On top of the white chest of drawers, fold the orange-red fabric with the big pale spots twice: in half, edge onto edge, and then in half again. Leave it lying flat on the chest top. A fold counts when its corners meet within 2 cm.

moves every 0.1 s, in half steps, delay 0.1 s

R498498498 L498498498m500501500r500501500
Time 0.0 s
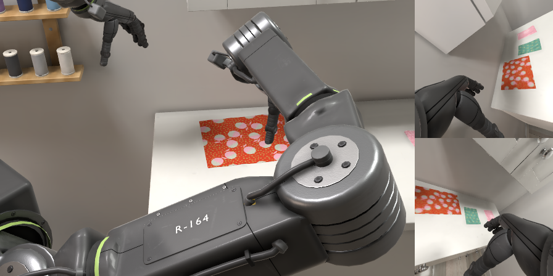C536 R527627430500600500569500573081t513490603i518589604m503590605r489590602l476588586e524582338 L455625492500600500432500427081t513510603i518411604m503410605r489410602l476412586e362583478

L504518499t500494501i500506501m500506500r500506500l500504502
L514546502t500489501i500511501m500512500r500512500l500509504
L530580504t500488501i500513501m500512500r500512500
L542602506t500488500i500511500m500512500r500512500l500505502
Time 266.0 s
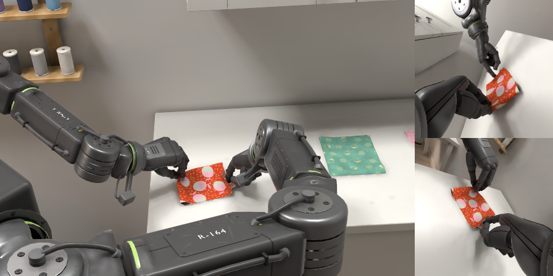C536 R513687458509600503447502585000t527566579i524592602m505534554r492532549l482532545e524624367 L478683468527587542413541472000t512468606i518459605m505459607r489462602l477460592e385631483

L498502498
hold
hold
hold
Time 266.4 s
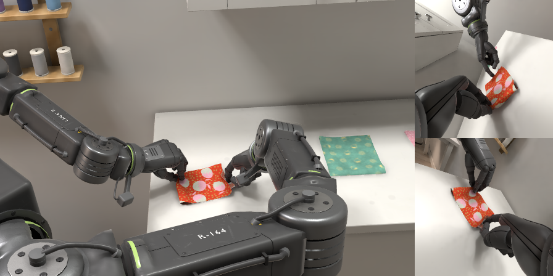C536 R512687458509600502447503585000t527566579i524592601m505534554r492532549l482532545e524624367 L478684468527587540413540471000t512468606i518459605m505459607r489462602l477460592e384631483

Lm499507496
Ri500497502 L500498500498500502500t502487495i500504498m499501498r499495501l499495501
Lt501501498i500490501m499489500r499484502l498488501
L500496500496502501500t501511499i500485501m500485500r499483501l499480500
L500494500493502503500t501513499i500482500m500483500r500486499l501486499
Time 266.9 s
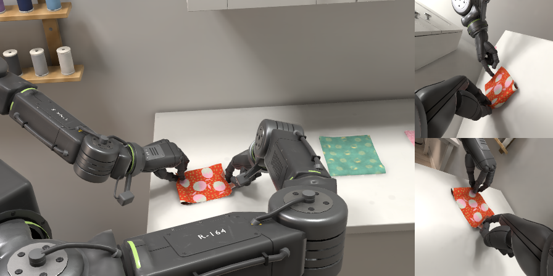C536 R513687458509600502447503585000t527566579i524592602m505534554r492532549l482532545e524624367 L478684468527588539413540471001t512468604i518456606m503454606r488452604l475452593e384631483

L502492500489504506500t500511500i500488498m500491499r501493498
L502490500487504508500t500504500i500494499m500496499r501496499l501496499
L502488502485504508500i500499500
L500482502482504510500
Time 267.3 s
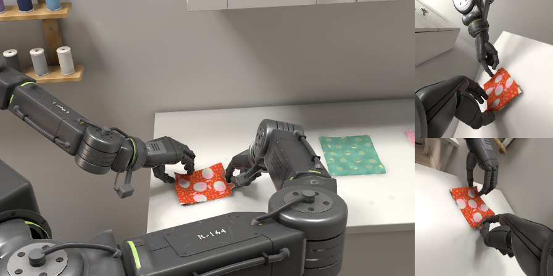C536 R512687458509600502447502585000t527566579i524592602m505534554r492532549l482532545e524624367 L478683468524591533411535470027t513480604i518441605m503441605r489441602l476440592e384629483

L500476502480504513500
Ri501497500 L500466502475506517500
L500460502473508518500
L500468500480508513500
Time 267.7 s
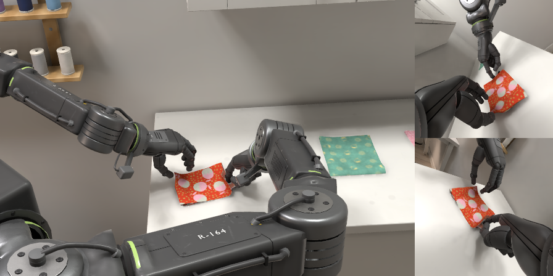C536 R512687458509600502447502585000t527566579i524592602m505534554r492532549l482532545e524624367 L478679468518596521408524469026t513480604i518441606m503441605r489441602l476439591e383624484

L498480498
hold
hold
Ri500497502
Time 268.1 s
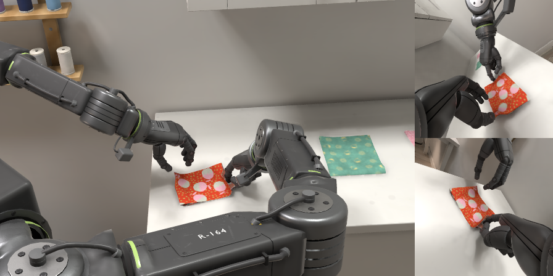C536 R512687458509600502447503585000t527566579i525592601m505534554r492532549l482532545e524624367 L478676468514598514406517471026t513480604i518441606m503441605r489441602l476439591e382619485

Li500499500
Lt512496500i501490500m500496501r500499500
Lt533479494i502470497m500480503r500490501l499497500
Lt542462481i503454487m500452497r498470500l496486498
Lt530450467i504453478m500441483r497450488l493472492
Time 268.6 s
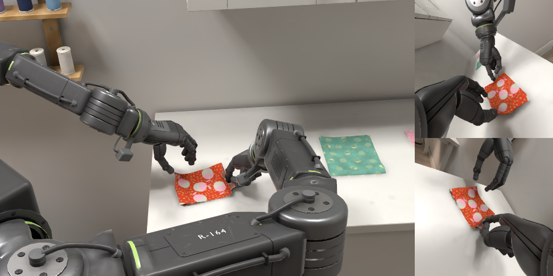C536 R513687458509600502447503585000t527566579i524592602m505534554r492532549l482532545e524624367 L478676468514598514406517471031t527475604i519429606m503434607r489438603l476438591e382619485

Lt501450463i502472483m501459482r497452480l492467484
Lt490468475m501481487r498470481
Lt492488490i501494494m500492493r499492493l498489491
Lt497499500i501499499m500503502r500502501l499494495
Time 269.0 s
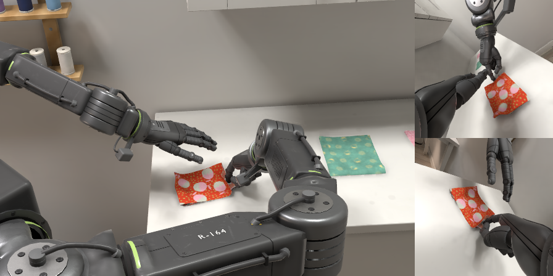C536 R512687458509600502447502585000t527566579i524592602m505534554r492532549l482532545e524624367 L478676468514598514406517471024t553417565i522384586m504377592r486383587l468404578e382619485

Ri500497500 Lt497506509i502506506m500543517r501520513l500504503
Lt490512514i502519515m501582499r504564510l504533514
Lt482516513i501522515m501579464r506582477l512564498
Lt482513507m500545451r505559450l513560468
